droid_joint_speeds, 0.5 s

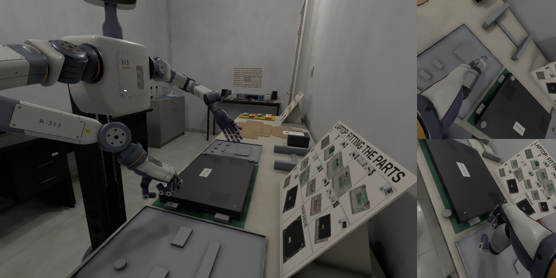R joints 53 80 -86 127 48 -32 25, 405 -258 44, 1 2 -100, 79 61 2, 19, tips 17 23 107, 17 71 108, 6 43 74, -10 40 66, -21 39 59. L joints 6 78 -29 127 53 -43 129, 465 257 110, 30 -81 -50, -54 -58 61, 30, tips 56 -104 74, 27 -143 97, 4 -154 102, -18 -145 97, -40 -123 85. Torso joints 719. Base. Camera 688 -690 380, -31 90 -30, 94 33 3

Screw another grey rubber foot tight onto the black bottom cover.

[0.01, 0.34, -0.01, -0.40, 1.51, 0.27, -1.69, 0.79, 0.000, -0.003, 0.000, 0.000, 0.000, 0.000, 0.000, 0.000, 0.000, 0.000, 0.000, 0.000, 0.000, 0.000, 0.000, 0.00, 0.00, 0.00, 0.00, 0.00, 0.00, 0.00, 0.69, 0.000, 0.000, 0.000, 0.000, 0.000, 0.000, 0.000, 0.000, 0.000, 0.000, 0.000, 0.000, 0.000, 0.000, 0.000, 0.000, 0.000, 0.000, 0.000]
